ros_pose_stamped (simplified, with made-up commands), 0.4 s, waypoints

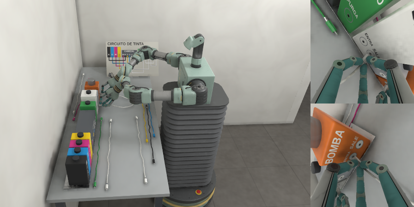R 630 -253 58, 64 0 -77, -77 0 -64, 8, tips 0 -20 147, 7 -1 145, -8 -2 143. L 634 -103 57, 64 0 -77, 77 0 64, 9, tips 0 20 147, 9 -1 142, -9 -1 142. Base. Camera 468 1548 1181, -10 -82 -56, -99 9 4
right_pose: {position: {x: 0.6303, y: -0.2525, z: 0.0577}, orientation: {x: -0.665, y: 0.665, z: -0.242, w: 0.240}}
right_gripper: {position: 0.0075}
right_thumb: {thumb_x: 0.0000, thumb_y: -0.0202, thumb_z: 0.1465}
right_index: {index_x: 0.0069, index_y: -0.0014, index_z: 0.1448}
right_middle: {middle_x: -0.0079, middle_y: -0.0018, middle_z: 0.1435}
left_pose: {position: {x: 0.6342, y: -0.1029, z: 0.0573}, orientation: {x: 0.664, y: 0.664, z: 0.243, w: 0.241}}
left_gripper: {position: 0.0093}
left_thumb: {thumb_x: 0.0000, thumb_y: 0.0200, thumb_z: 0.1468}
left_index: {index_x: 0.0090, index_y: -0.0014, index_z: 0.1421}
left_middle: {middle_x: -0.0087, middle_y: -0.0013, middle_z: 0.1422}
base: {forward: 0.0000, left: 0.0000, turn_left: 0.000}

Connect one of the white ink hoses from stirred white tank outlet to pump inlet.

right_pose: {position: {x: 0.6352, y: -0.2538, z: 0.0585}, orientation: {x: -0.664, y: 0.665, z: -0.242, w: 0.240}}
right_gripper: {position: 0.0093}
right_thumb: {thumb_x: 0.0000, thumb_y: -0.0201, thumb_z: 0.1465}
right_index: {index_x: -0.0067, index_y: -0.0052, index_z: 0.1379}
right_middle: {middle_x: 0.0064, middle_y: -0.0063, middle_z: 0.1352}
left_pose: {position: {x: 0.6379, y: -0.1034, z: 0.0571}, orientation: {x: 0.664, y: 0.664, z: 0.242, w: 0.242}}
left_gripper: {position: 0.0000}
left_thumb: {thumb_x: 0.0000, thumb_y: 0.0197, thumb_z: 0.1468}
left_index: {index_x: -0.0027, index_y: 0.0005, index_z: 0.1355}
left_middle: {middle_x: 0.0020, middle_y: -0.0005, middle_z: 0.1366}
base: {forward: 0.0000, left: -0.0002, turn_left: 0.000}
